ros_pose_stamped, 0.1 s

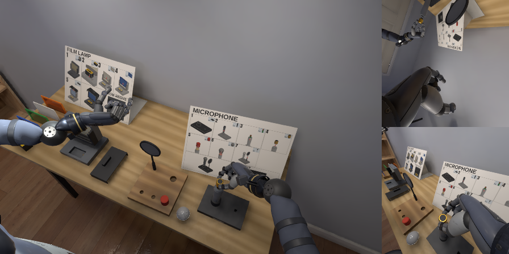R 517 -193 1011, -24 52 -82, 91 42 0, 9, tips 16 30 124, 17 64 125, 7 45 63, -10 43 56, -22 41 51. L 558 200 1221, 95 0 31, -12 92 36, 39, tips 16 -10 124, 15 -84 125, 6 -43 74, -10 -40 66, -22 -40 59. Camera 136 -241 1776, 57 25 -78, 41 -91 1
right_pose: {position: {x: 0.5173, y: -0.1927, z: 1.0107}, orientation: {x: -0.512, y: -0.806, z: -0.161, w: 0.252}}
right_gripper: {position: 0.0088}
right_thumb: {thumb_x: 0.0162, thumb_y: 0.0305, thumb_z: 0.1241}
right_index: {index_x: 0.0175, index_y: 0.0635, index_z: 0.1255}
right_middle: {middle_x: 0.0066, middle_y: 0.0449, middle_z: 0.0627}
right_ring: {ring_x: -0.0102, ring_y: 0.0431, ring_z: 0.0558}
right_little: {little_x: -0.0217, little_y: 0.0413, little_z: 0.0511}
left_pose: {position: {x: 0.5582, y: 0.1996, z: 1.2214}, orientation: {x: 0.114, y: 0.577, z: 0.158, w: 0.793}}
left_gripper: {position: 0.0387}
left_thumb: {thumb_x: 0.0155, thumb_y: -0.0098, thumb_z: 0.1243}
left_index: {index_x: 0.0148, index_y: -0.0838, index_z: 0.1249}
left_middle: {middle_x: 0.0064, middle_y: -0.0432, middle_z: 0.0739}
left_ring: {ring_x: -0.0098, ring_y: -0.0399, ring_z: 0.0657}
left_little: {little_x: -0.0218, little_y: -0.0396, little_z: 0.0594}

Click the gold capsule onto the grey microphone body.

right_pose: {position: {x: 0.5173, y: -0.1929, z: 1.0064}, orientation: {x: -0.514, y: -0.805, z: -0.152, w: 0.252}}
right_gripper: {position: 0.0000}
right_thumb: {thumb_x: 0.0196, thumb_y: 0.0522, thumb_z: 0.1170}
right_index: {index_x: 0.0193, index_y: 0.0418, index_z: 0.1174}
right_middle: {middle_x: 0.0066, middle_y: 0.0450, middle_z: 0.0626}
right_ring: {ring_x: -0.0103, ring_y: 0.0434, ring_z: 0.0556}
right_little: {little_x: -0.0213, little_y: 0.0413, little_z: 0.0511}
left_thumb: {thumb_x: 0.0158, thumb_y: -0.0097, thumb_z: 0.1243}
left_index: {index_x: 0.0148, index_y: -0.0837, index_z: 0.1249}
left_middle: {middle_x: 0.0064, middle_y: -0.0432, middle_z: 0.0740}
left_ring: {ring_x: -0.0098, ring_y: -0.0404, ring_z: 0.0656}
left_little: {little_x: -0.0216, little_y: -0.0396, little_z: 0.0595}
